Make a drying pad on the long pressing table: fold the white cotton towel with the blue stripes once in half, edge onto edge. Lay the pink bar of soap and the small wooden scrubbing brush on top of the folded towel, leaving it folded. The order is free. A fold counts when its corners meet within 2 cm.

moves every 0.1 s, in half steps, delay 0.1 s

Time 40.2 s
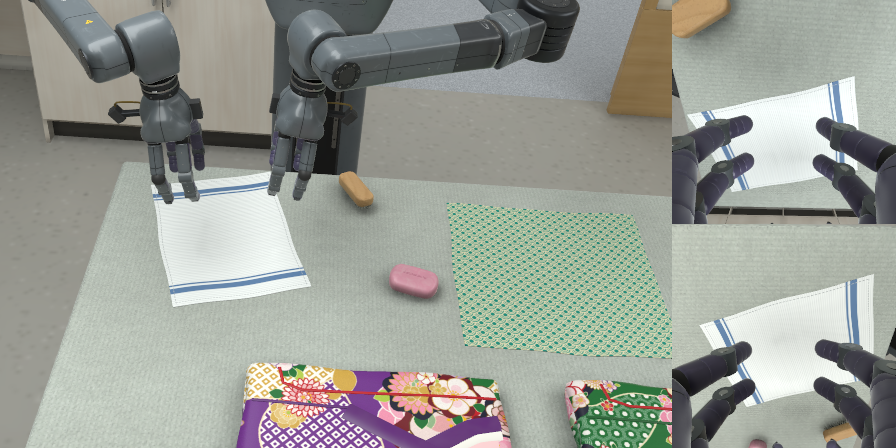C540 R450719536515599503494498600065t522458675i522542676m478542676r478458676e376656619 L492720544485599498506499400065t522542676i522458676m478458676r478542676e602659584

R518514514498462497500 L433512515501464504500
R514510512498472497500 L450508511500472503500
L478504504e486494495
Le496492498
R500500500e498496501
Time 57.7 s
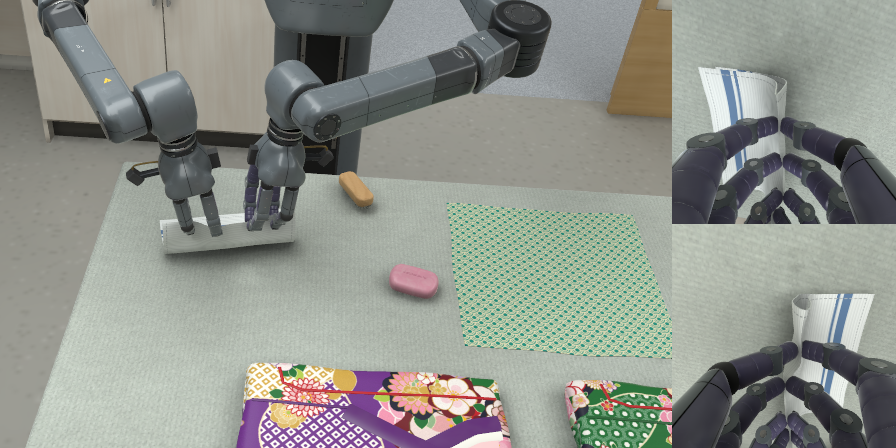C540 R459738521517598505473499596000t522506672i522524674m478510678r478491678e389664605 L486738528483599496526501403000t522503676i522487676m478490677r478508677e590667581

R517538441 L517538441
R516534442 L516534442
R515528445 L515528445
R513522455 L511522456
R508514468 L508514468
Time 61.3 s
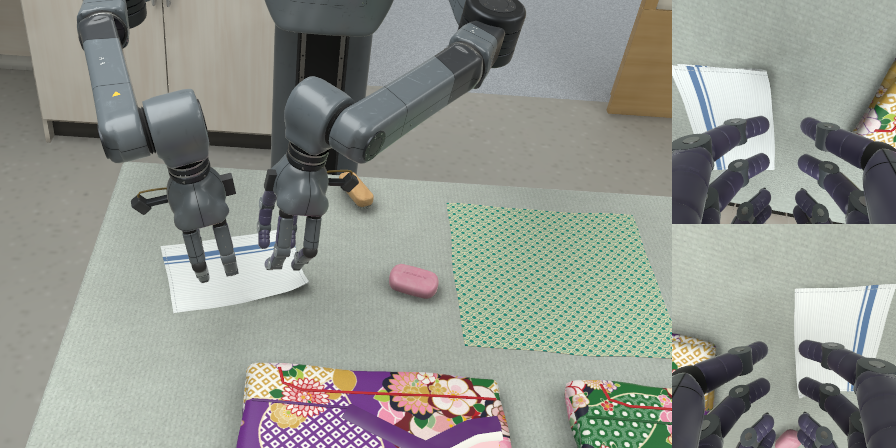C540 R468723491517599504474500597031t522475676i522525676m478525676r478475676e416659586 L494723498483598496526500404031t522525676i522475676m478475676r478525676e578660578

hold
R523500533501514502500t500495500i500505500m500505500r500496499e474490513 L543500512499512496500t500504500i500495500m500495500r500505500
R547502567502530503500t500487500i500513500m500513500r500487499 L581502523499524493500t500513500i500487500m500487500r500513500
R559500581501534504500t500483500i500518500m500518500r500482500 L597502526499526493500t500521500i500479500m500479500r500521500
R560498580502534503500i500514500m500514500 L594504526499524493500t500524500i500476500m500476500r500524500
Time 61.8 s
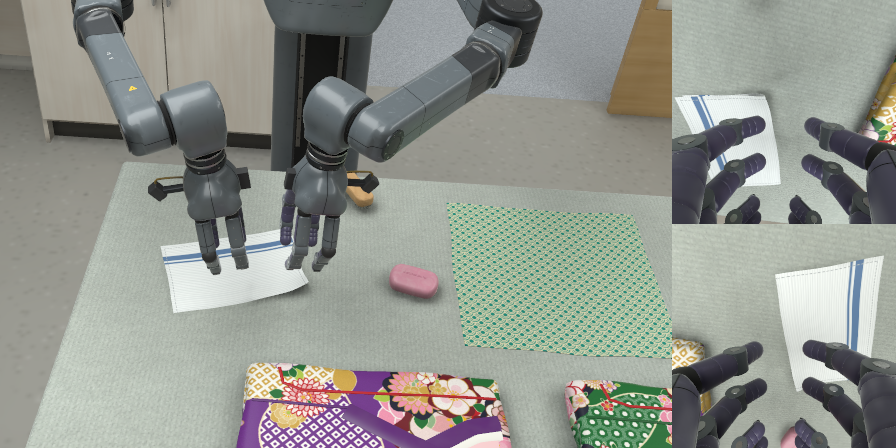C540 R474724500515599503488499599046t522467676i522532676m478532676r478468676e411658588 L505724501486599497515499401046t522533676i522468676m478468676r478532676e585660579

R556500575502536503500 L586504522502524493500t500516500i500482500m500482500
R554504575504536505500r500497500 L577504521502522493500
R555502576505534503500 L572504520502520493500
R556502578505534503500 L570502518502520493500
R558502577504534505500 L565500518501518494500
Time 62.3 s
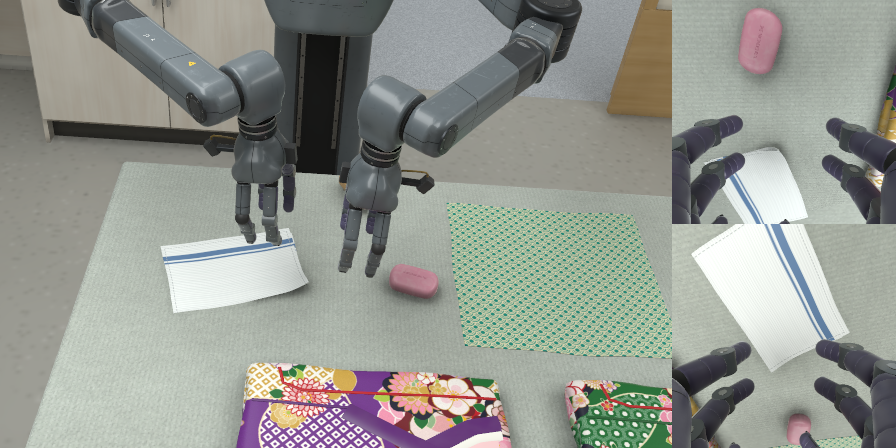C540 R489724521512599500522498598066t522457676i522543676m478543676r478457676e403656592 L527725507492600499494498400086t522553676i522447676m478447676r478553676e604660585

R558502577502534503500 L559502517501516494500
R556502575502536503500 L554502514501516494500
R555502576504536505500 L548502513501514494500
R555500576504534505500 L544502514501512494500
R556500575505534503500 L541502511501512494500
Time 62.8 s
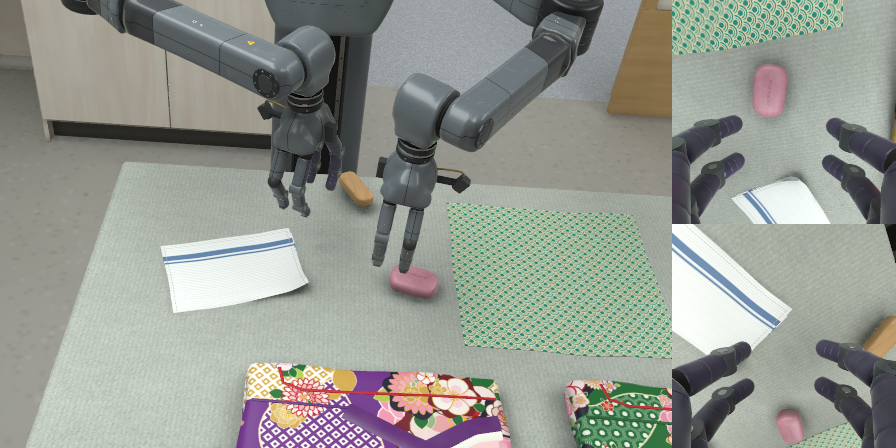C540 R505725542507600498553498585066t522457676i522543676m478543676r478457676e405655591 L543725511497600500479499402086t522553676i522447676m478447676r478553676e614659591

R558502577504534502500e530490484 L535500508500510497500
R555502576502534503500 L529500508500508497500
R555502576504536505500 L523500507500506497500
R556502575504536505500 L519500505502506499500
R556502575504534505500 L514500505
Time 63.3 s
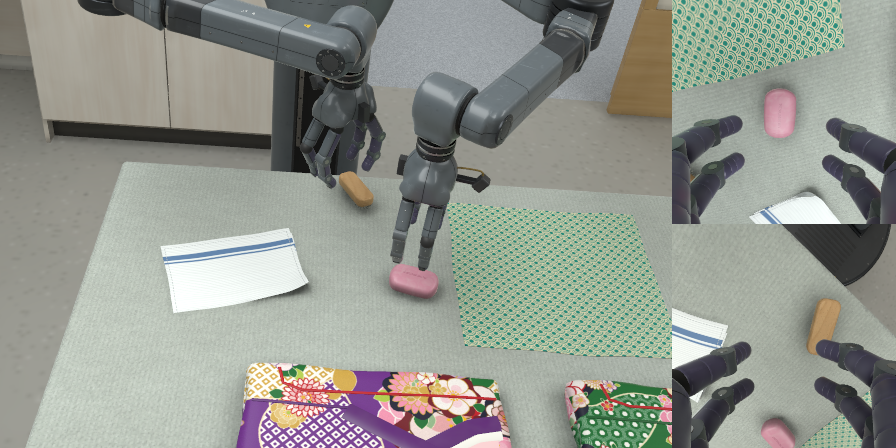C540 R520726563502600499579499562066t522457676i522543676m478543676r478457676e414653587 L551726513499600500471500404086t522553676i522447676m478447676r478553676e620659594

R551502572502532503500 L510500503500502500500
R532500544501520502500
R510500515
hold
hold
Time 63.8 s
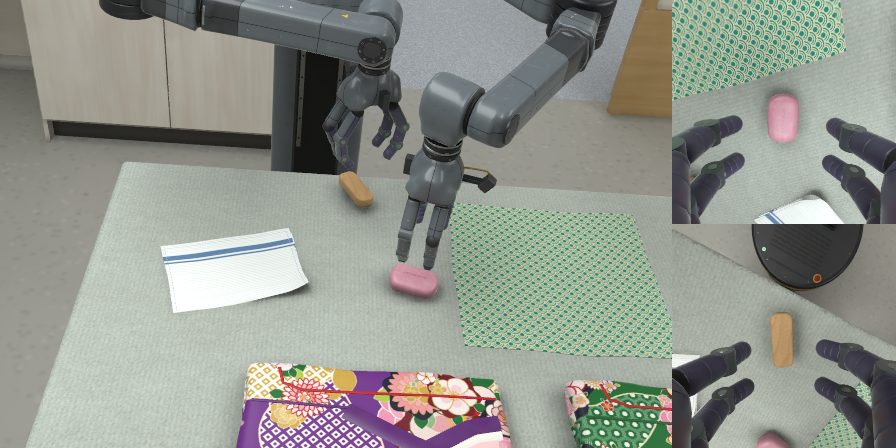C540 R529726575500600499589501546066t522457676i522543676m478543676r478457676e424652583 L553726514499600500469500405086t522553676i522447676m478447676r478553676e621659595

hold
hold
R503498500
hold
L500500500
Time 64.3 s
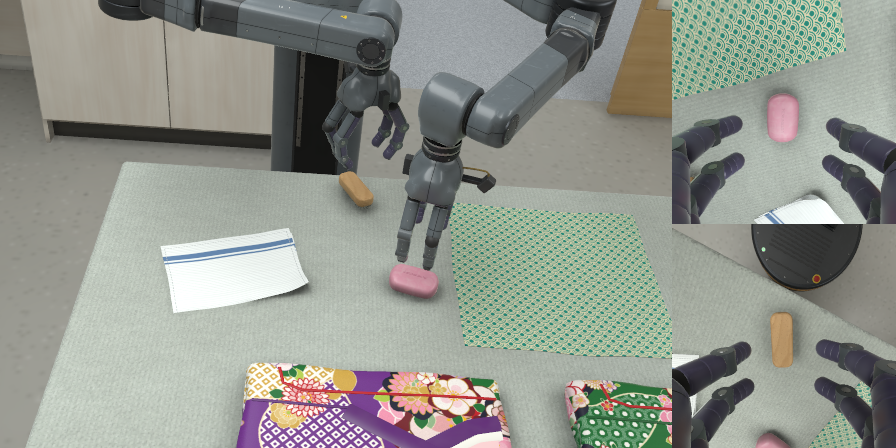C540 R529726575500600500589500546066t522457676i522543676m478543676r478457676e424652583 L553726514499600500469500405086t522553676i522447676m478447676r478553676e621659595

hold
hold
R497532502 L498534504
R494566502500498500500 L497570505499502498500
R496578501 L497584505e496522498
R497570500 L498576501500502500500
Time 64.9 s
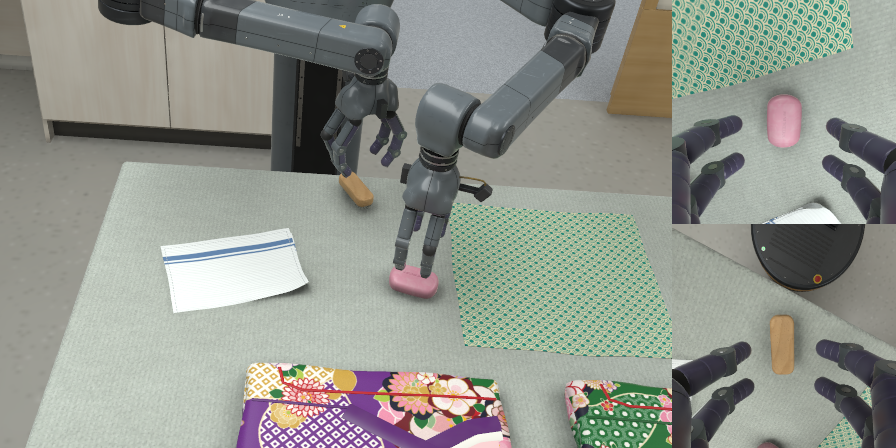C540 R528735576500600500588500547066t522457676i522543676m478543676r478457676e424657583 L553736515500600500468500405086t522553676i522447676m478447676r478553676e621663595

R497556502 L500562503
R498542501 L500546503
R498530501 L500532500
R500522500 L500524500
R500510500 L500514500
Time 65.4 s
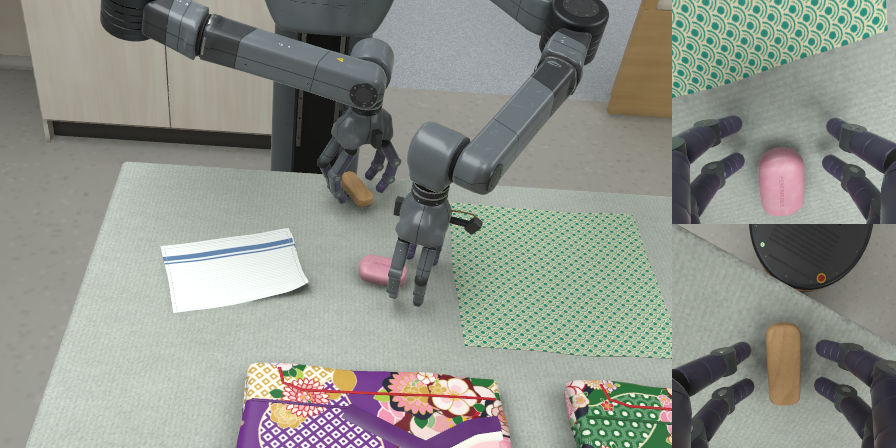C540 R528747576500600500588500547066t522457676i522543676m478543676r478457676e424661583 L553749515500600500468500405086t522553676i522447676m478447676r478553676e620666595

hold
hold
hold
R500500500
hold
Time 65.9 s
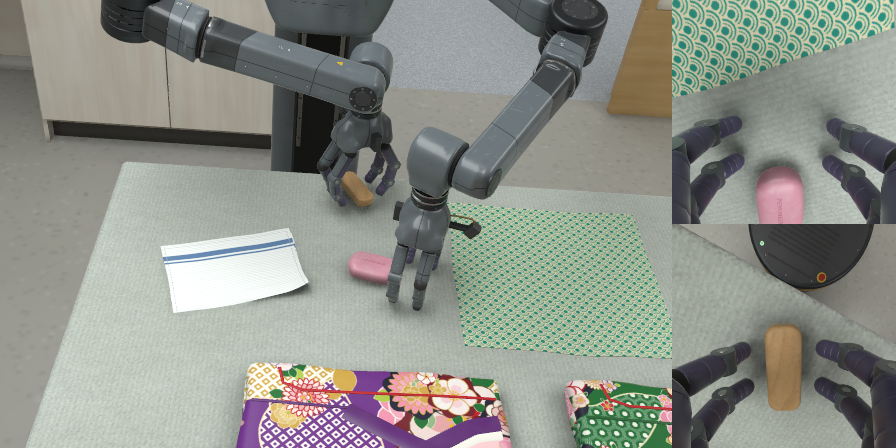C540 R528749576500600500588500547066t522457676i522543676m478543676r478457676e424662583 L553751515500600500468500405086t522553676i522447676m478447676r478553676e620667595

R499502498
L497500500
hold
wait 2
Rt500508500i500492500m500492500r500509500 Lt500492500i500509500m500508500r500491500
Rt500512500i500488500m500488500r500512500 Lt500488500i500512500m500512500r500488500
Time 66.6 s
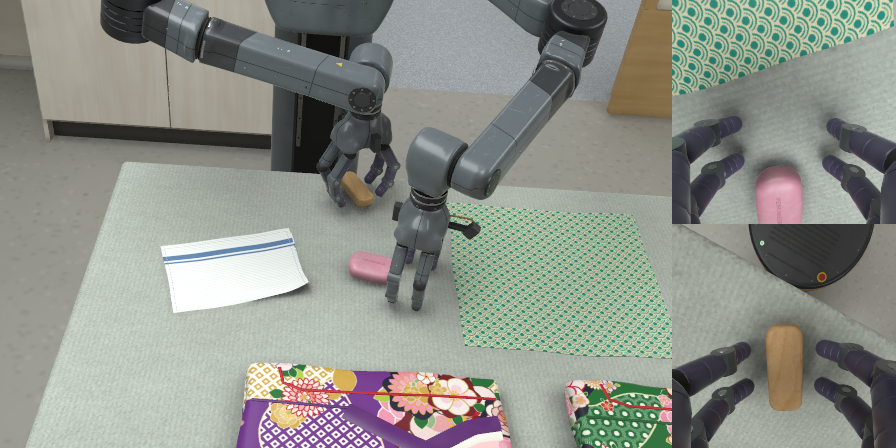C540 R528749575500600500588500547066t522457676i522543676m478543676r478457676e424662583 L552751515500600500468500405086t522553676i522447676m478447676r478553676e619667595

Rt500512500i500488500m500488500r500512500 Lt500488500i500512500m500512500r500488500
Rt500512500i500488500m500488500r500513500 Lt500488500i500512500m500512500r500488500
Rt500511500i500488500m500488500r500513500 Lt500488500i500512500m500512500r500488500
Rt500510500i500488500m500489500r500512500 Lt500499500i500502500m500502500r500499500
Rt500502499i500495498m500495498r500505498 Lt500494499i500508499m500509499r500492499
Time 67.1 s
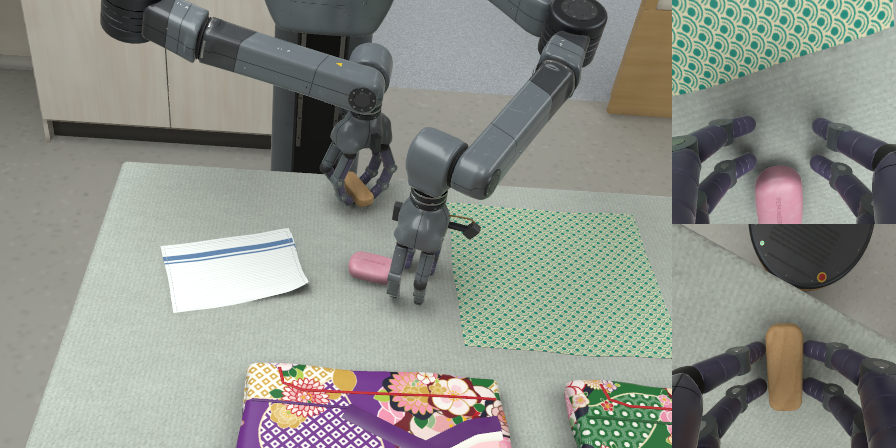C540 R528749575500600500588500547034t522474676i522527676m478527676r478473676e424662583 L552751515500600500468500405053t522536676i522463676m478463676r478537676e619667595

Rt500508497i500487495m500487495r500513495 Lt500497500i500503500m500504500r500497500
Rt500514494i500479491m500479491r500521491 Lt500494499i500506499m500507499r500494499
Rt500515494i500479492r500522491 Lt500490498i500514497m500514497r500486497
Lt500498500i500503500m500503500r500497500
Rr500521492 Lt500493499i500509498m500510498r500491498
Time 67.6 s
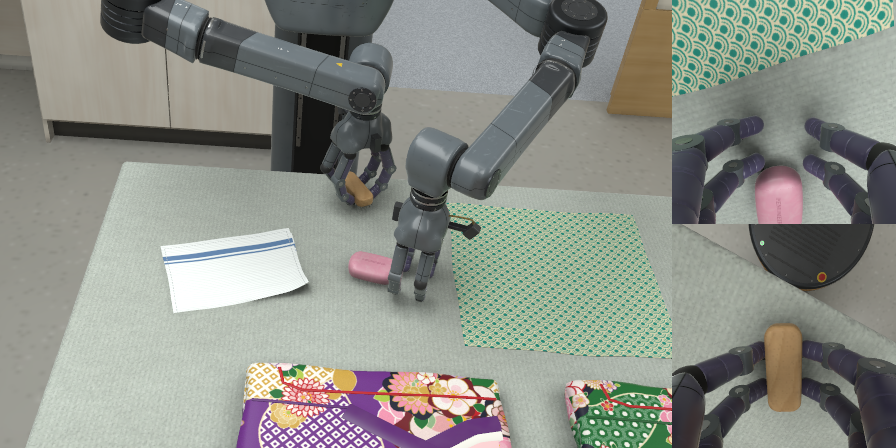C540 R528749575500600500588500547030t522476675i522525675m478525675r478475676e424662583 L552751515500600500468500405038t522528675i522471675m478472675r478529675e619667595

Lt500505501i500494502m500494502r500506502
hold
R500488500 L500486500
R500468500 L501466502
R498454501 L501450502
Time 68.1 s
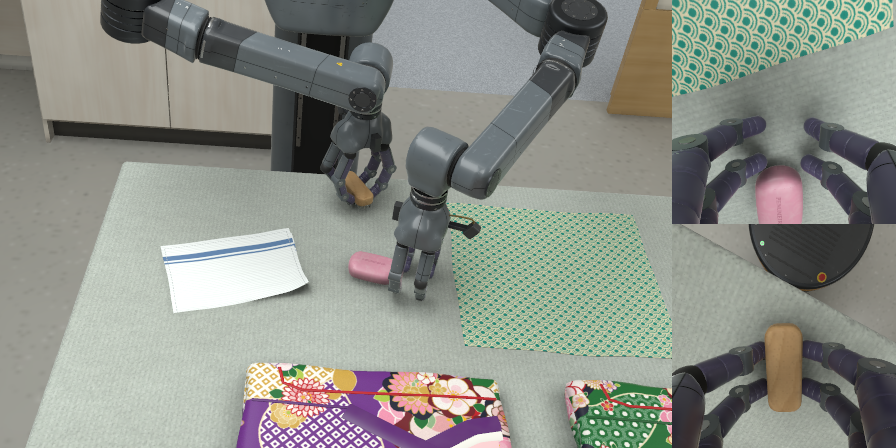C540 R528748575500600500588500547030t522476675i522525675m478525675r478476675e424662583 L552750515500600500468500405039t522530676i522471676m478472676r478529676e620667595

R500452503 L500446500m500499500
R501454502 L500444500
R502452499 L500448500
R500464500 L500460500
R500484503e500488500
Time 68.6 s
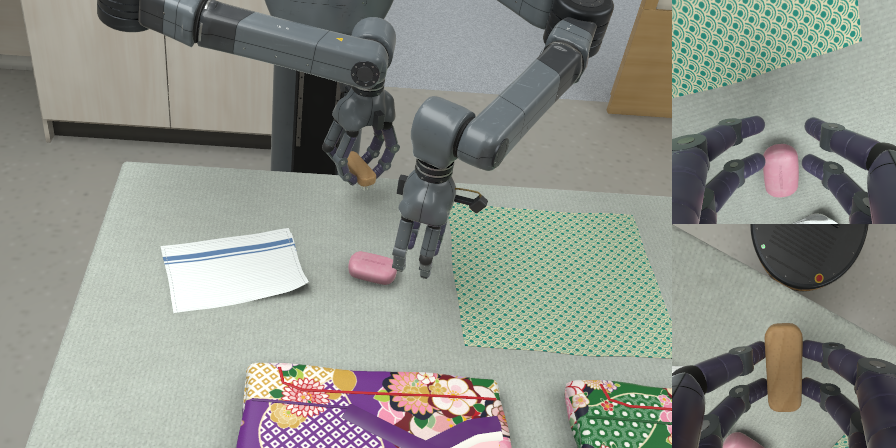C540 R528735575500600500588500547030t522476675i522525675m478525675r478476675e423657583 L553736515500600500468500405040t522530676i522470676m478470676r478530676e621662596

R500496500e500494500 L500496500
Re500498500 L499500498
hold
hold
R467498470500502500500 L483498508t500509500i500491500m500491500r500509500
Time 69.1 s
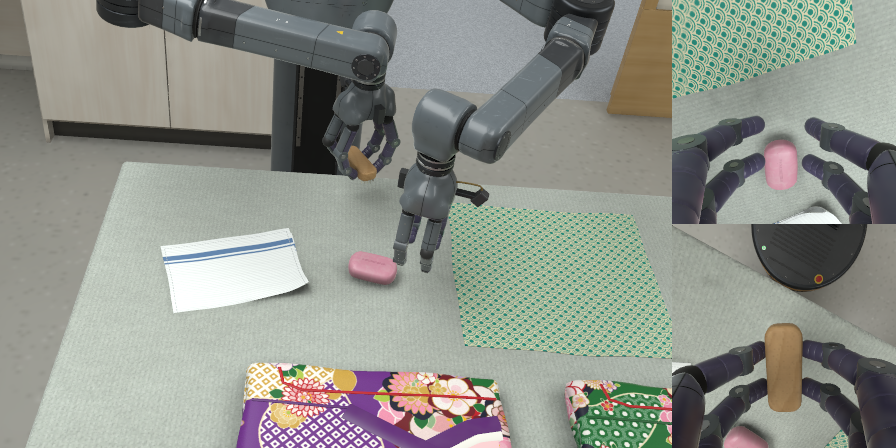C540 R528733575500600500588500547030t522476675i522525675m478525675r478476675e423655583 L552733515500600500468500405040t522530676i522470676m478470676r478530676e621661595

R432500442500506500500 L464498516500498500500t500517500i500483500m500483500r500517500
R414500430500508500500 L455500517t500522500i500478500m500478500r500522500
R414500430500506500500 L455500517500498500500i500483500
R419500429500506500500 L458500518500498500500
R423500431500506500500 L462500517500498500500r500504500
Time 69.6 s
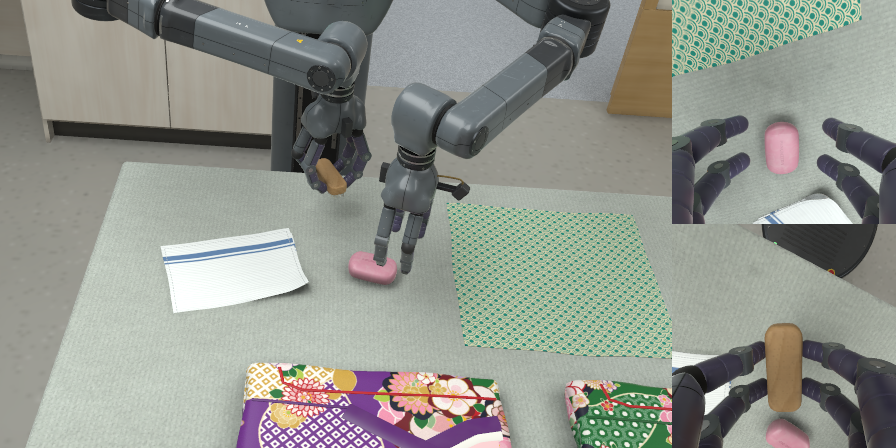C540 R509733559500600500590500543030t522476675i522525675m478525675r478476675e407655590 L542733519500600500469500405084t522552676i522449676m478449676r478551676e618661593

R421498432500508500500 L462500517500498500500
R420498430498508501500e467492523 L461500518500498500500
R419500432498506501500 L476500511m500499500e489496493
R420498430500506500500 L492498503
R421500432500508500500
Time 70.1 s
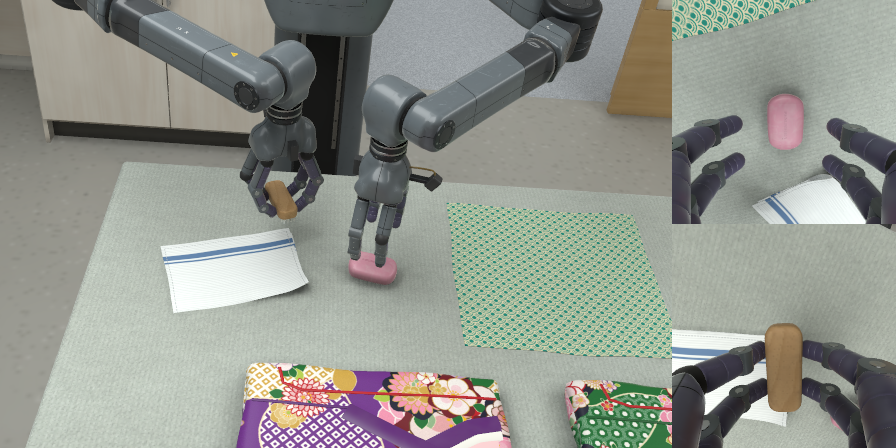C540 R489733542501600500593499537030t522476675i522525675m478525675r478476675e399654596 L534733522501600500471500404087t522553676i522447676m478447676r478553676e615662591

R421502432500508503500
R420498430498506501500
R421502432498506501500 L500500500
R426522438498506501500
R442540449498506501500
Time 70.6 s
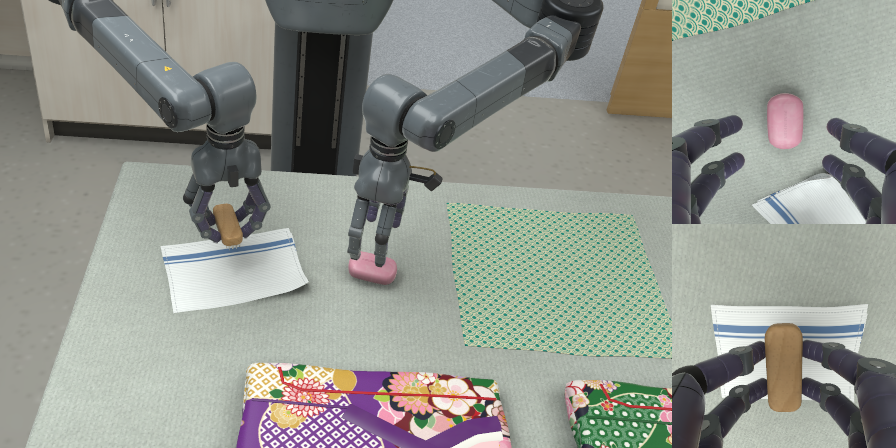C540 R467734523500600500595500531030t522476675i522525675m478525675r478476675e394655599 L534733522500600500471500404087t522553676i522447676m478447676r478553676e615661591

R467554470
R490556490
R500544500
R501528502
R501514502
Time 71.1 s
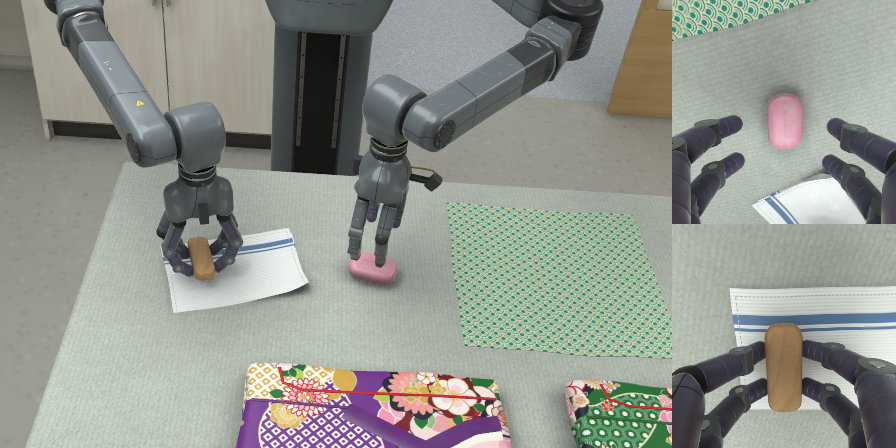C540 R459746515500600500596500529030t522476675i522525675m478525675r478476675e396660598 L534733522500600500471500404087t522553676i522447676m478447676r478553676e615661591

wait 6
R500498500
hold
hold
hold
Rt500507498i500489497m500490497r500510497
Rt500499500i500499500m500499500r500501500
Rt500498500i500501500m500501500r500499500
R501498502t500498500i500503500m500503500r500498500
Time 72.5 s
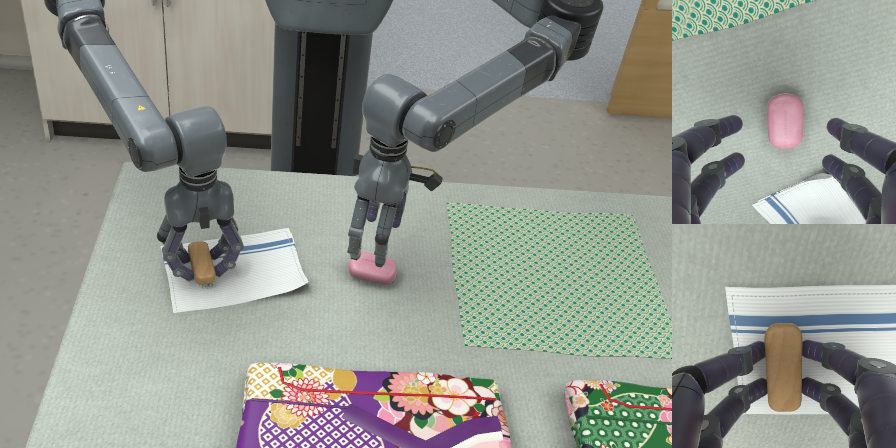C540 R459748516500600500596500529033t522474676i522526676m478526676r478474676e396661598 L534733522500600500471500404087t522553676i522447676m478447676r478553676e615661591

Rt500497500i500504500m500504500r500497500
Rt500492500i500508500m500508500r500491500
Rt500491500i500509500m500509500r500490500
Rt500493500
hold
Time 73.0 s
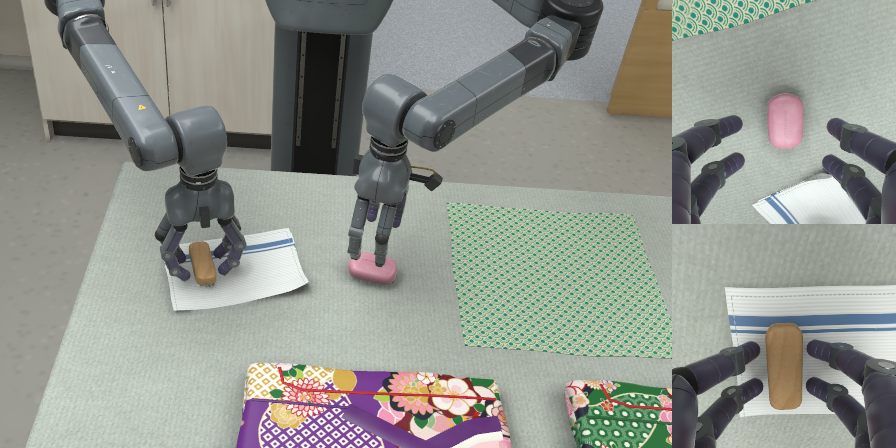C540 R459748516500600500596500529050t522465676i522535676m478535676r478465676e396661598 L534733522500600500471500404087t522553676i522447676m478447676r478553676e615661591

hold
Rt500499500
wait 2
R500498500
R500476500
R500438500
R491412505 L500508500500498500500
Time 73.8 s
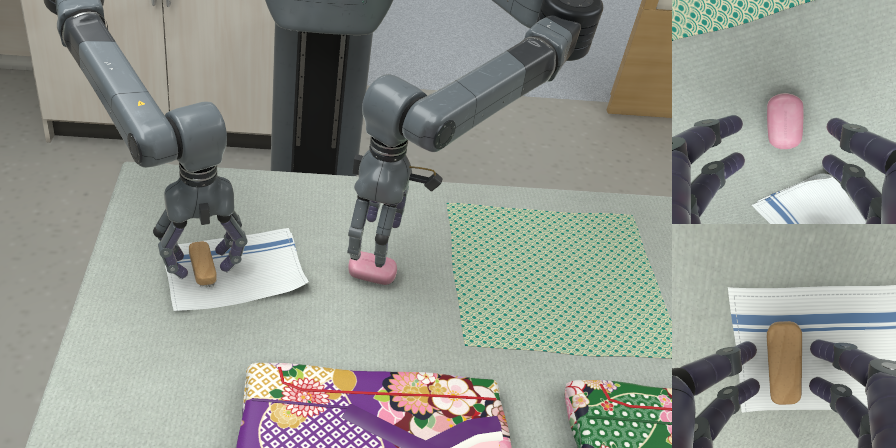C540 R459744516500600500596500529055t522463676i522537676m478537676r478463676e395660598 L534733522500600500471500404087t522553676i522447676m478447676r478553676e615661591

R475410510 L500522500
R454424516 L499534498500498500500
R435440521 L499536498500498500500
R422450523 L499536498
R419456526 L500536500
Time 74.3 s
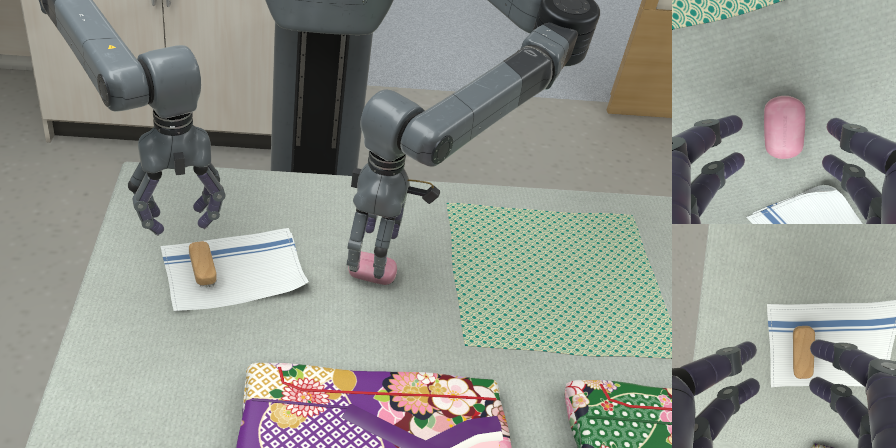C540 R448723519500600499596500529055t522463676i522537676m478537676r478463676e388653605 L534741522500600500473500404087t522553676i522447676m478447676r478553676e614664591

R420456527 L501536502
R420458527 L500532500
R420458525 L500528500
R420456525 L500522500
R438466521 L500514500
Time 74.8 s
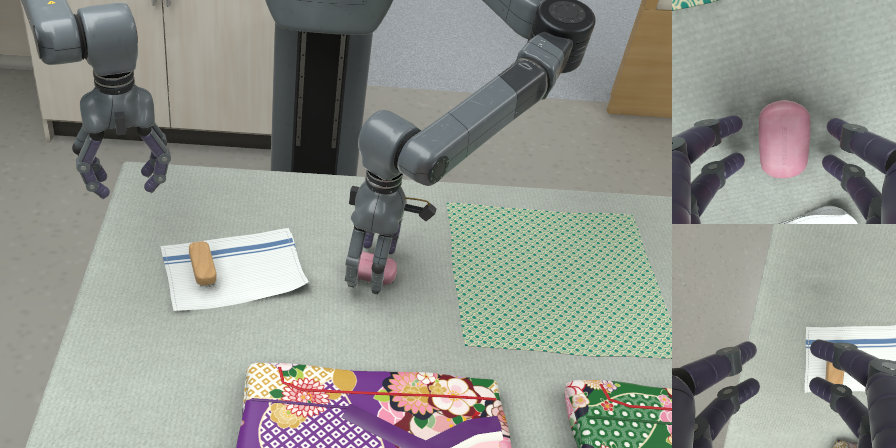C540 R425711526500600499596500529055t522463676i522537676m478537676r478463676e376651619 L534750522500600500473500404087t522553676i522447676m478447676r478553676e613667591

R470484511
hold
hold
hold
hold
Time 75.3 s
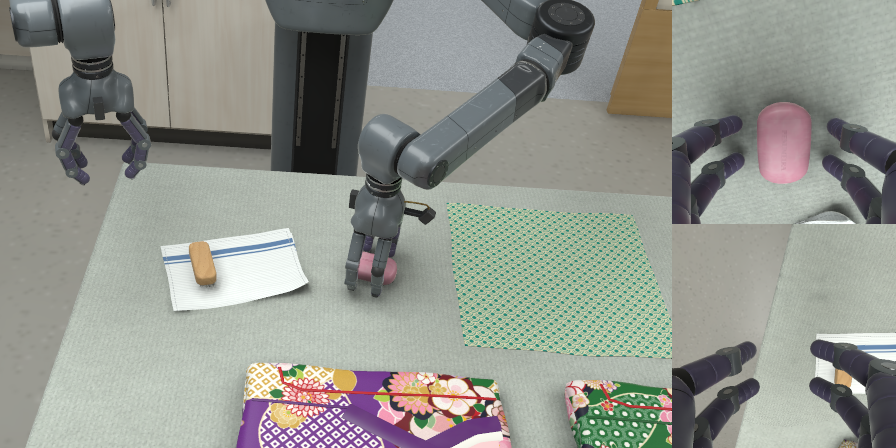C540 R419708528500600500596500529055t522463676i522537676m478537676r478463676e374650624 L534751522500600500473500404087t522553676i522447676m478447676r478553676e613668591

hold
R498500501 L500498503
hold
hold
hold
Lt500495500i500504500m500504500r500496500
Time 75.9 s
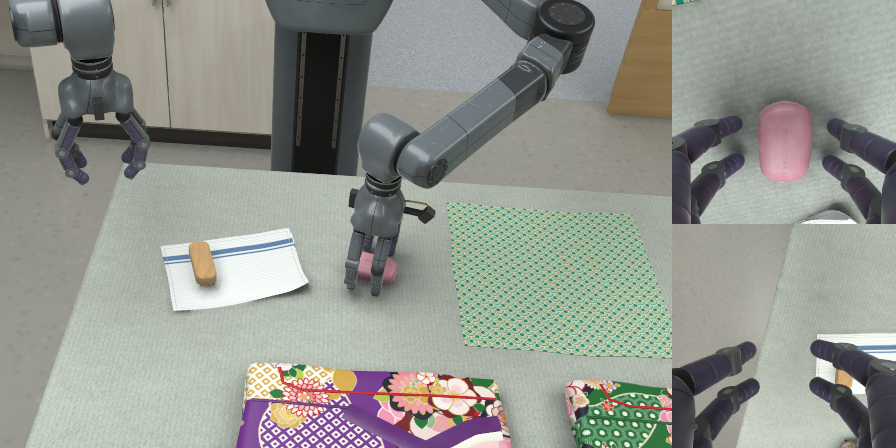C540 R419708529500600500596500529055t522463676i522537676m478537676r478463676e374650624 L534751522500600500472500404087t522553676i522447676m478447676r478553676e613668591

Lt500488500i500512500m500512500r500488500
Lt500488500
Lt500488500i500512500m500512500r500488500
Lt500488500i500512500m500512500r500488500
Lt500489500i500512500m500512500r500488500
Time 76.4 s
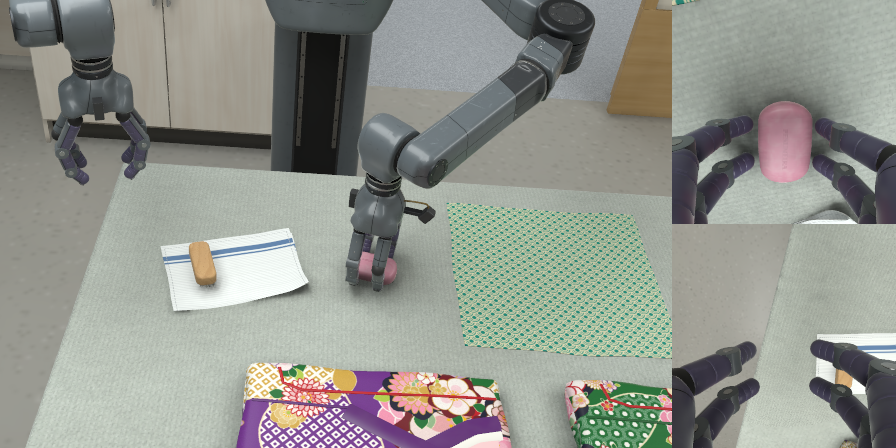C540 R419708529500600500596500529055t522463676i522537676m478537676r478463676e374650624 L534751522500600500473500404057t522537676i522461676m478461676r478539676e613668591

Lt500497500i500505499m500505499r500495499
Lt500495498i500511497m500509497r500491497
L500500500t500491497i500516495m500515496r500485496
Lt500490497
Lm500513497
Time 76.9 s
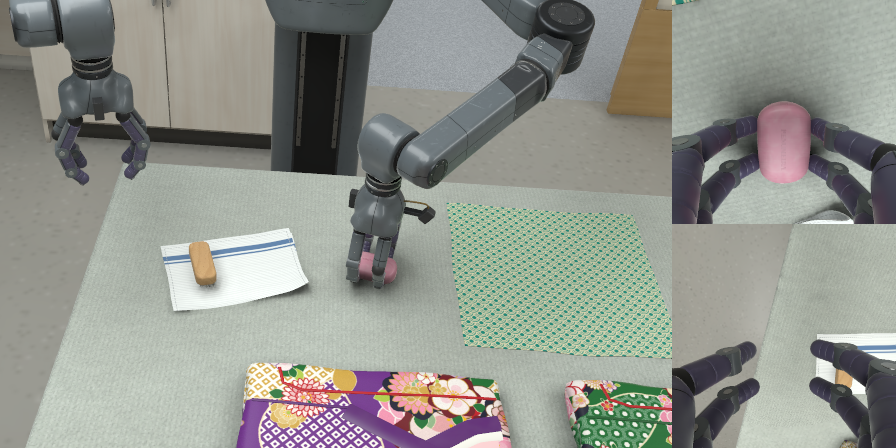C540 R419708528500600500596500529055t522463676i522537676m478537676r478463676e374650624 L534751522500600500473500404049t522534675i522466675m478467675r478534675e613668591

Li500514497
L500496500
L500482500
L500466500
L500458500
L498456501
